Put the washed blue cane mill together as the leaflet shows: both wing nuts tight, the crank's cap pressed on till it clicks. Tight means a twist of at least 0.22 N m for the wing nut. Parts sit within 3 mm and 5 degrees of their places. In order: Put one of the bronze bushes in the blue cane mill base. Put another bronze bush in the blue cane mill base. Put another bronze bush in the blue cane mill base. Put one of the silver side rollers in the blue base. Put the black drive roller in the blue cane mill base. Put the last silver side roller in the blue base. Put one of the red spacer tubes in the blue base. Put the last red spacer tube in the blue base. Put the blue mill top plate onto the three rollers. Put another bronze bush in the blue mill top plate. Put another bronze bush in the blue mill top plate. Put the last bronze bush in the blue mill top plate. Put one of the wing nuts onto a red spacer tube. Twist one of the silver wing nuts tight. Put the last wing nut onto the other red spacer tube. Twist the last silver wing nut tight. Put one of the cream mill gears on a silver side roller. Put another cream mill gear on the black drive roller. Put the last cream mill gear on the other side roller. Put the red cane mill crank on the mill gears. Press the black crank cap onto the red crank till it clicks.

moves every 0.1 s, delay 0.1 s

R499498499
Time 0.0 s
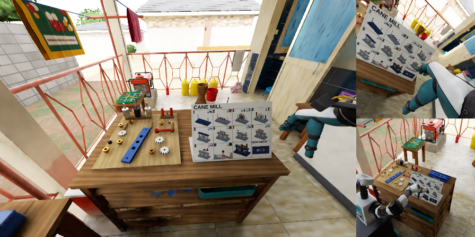C534 R592566319500600500513500599097t515488623i521606624m504606625r487607622l472604602e601495217 E507526

R498495499
R498488499e501492498
R498478498501500500500e500481498
R499470498e497472498
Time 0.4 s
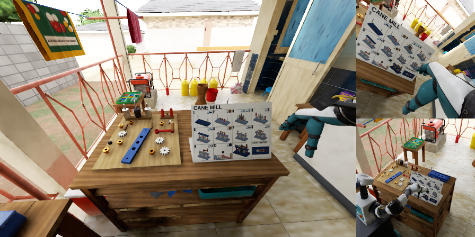C534 R592565319500600500513500599097t515488623i521606624m504606625r487607622l472604602e600495217 E507526

R499468498e491467500
R499472500e491469502
R498475501e495473502
R498478501e498475502
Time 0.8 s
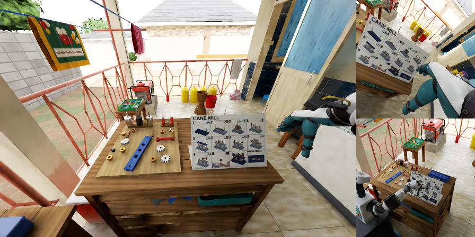C531 R593565324500600500513500599097t515488623i521606624m504606625r487607622l472604602e597493222 E507526

R499477500e498475502
R499478500e498476503
R499484500e503481503
Re506490503
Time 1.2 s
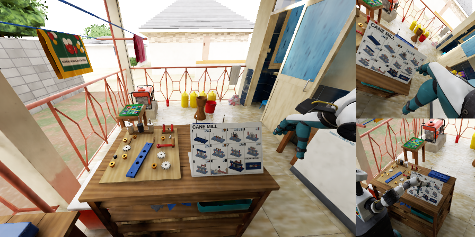C530 R593567328500600500513500599097t515488623i521606624m504606625r487607622l472604602e595492227 E507526

R499498501500500500500
hold
hold
R498496499500500499500
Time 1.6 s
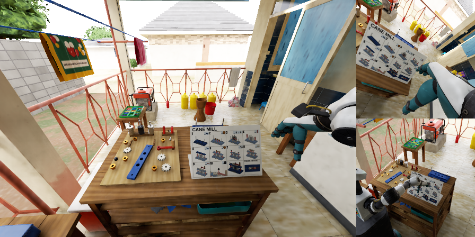C529 R593569329500600500513500599097t515488623i521606624m504606625r487607622l472604602e595492229 E507526

hold
B500500501
B501499506
B502499514
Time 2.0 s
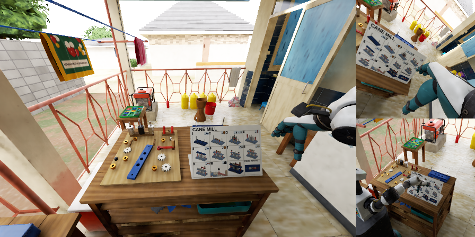C529 R593568329500600500513500599097t515488623i521606624m504606625r487607622l472604602e595491228 E507526

B504498521
B505497529
B506497536
B507496543
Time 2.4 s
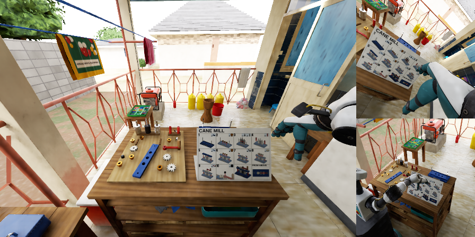C529 R593568329500600500513500599097t515488623i521606624m504606625r487607622l472604602e595492227 E507526

B508495549
B509495555
B510495561
B511494566
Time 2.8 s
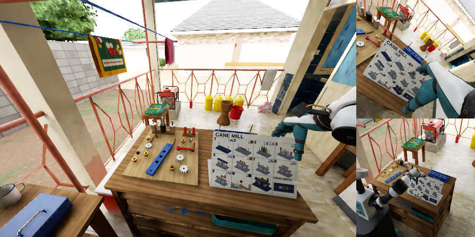C529 R593568329500600500513500599097t515488623i521606624m504606625r487607622l472604602e594492226 E507526

B512494572
B513494575
B514493577
B514493581
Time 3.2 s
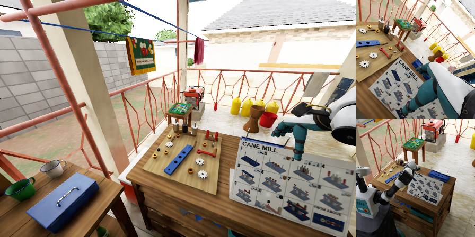C529 R593568329500600500513500599097t515488623i521606624m504606625r487607622l472604602e594491225 E507526

B514493583
B514493584
B514493584
B514493583
